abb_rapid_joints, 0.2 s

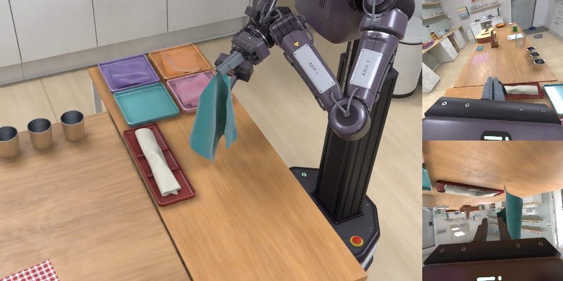R joints -34 43 -27 123 4 -4 17, 370 -80 154, 74 57 -34, -61 79 0, 22. L joints 39 32 -64 136 -46 -109 -81, 441 66 351, 90 13 -41, 1 -96 -29, 2. Torso joints 790. Base. Camera 1067 1300 1339, -33 -67 -67, -91 42 3
T_ROB_R: MoveAbsJ [-33.7,42.6,-27.1,122.9,4.0,-4.0,16.5], vmax, fine, tool0;
T_ROB_R: g_MoveTo 21.5;
T_ROB_L: MoveAbsJ [39.1,32.5,-63.8,136.2,-46.1,-109.0,-81.3], vmax, fine, tool0;
T_ROB_L: g_MoveTo 2.0;
Set_torso [789.7];
Set_base [0.0,0.0,0.0];

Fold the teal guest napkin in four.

T_ROB_L: g_MoveTo 3.9;
Set_base [-0.1,0.0,0.0];
